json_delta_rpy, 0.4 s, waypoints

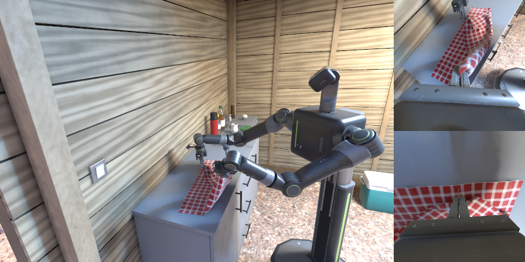R 528 -556 60, -8 0 -100, -57 -82 5, 3. L 603 -140 229, 0 -71 -70, -94 24 -25, 2. Camera 1047 769 830, -33 -88 -34, -93 37 -6

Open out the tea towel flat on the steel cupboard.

{"right": {"position": {"x": -8.2, "y": -21.7, "z": 54.0}, "rotation": {"roll": -0.2, "pitch": -4.8, "yaw": 2.2}, "grip": 0.05}, "left": {"position": {"x": 21.4, "y": -11.3, "z": 31.8}, "rotation": {"roll": -0.9, "pitch": -4.1, "yaw": 2.2}, "grip": 0.00}}
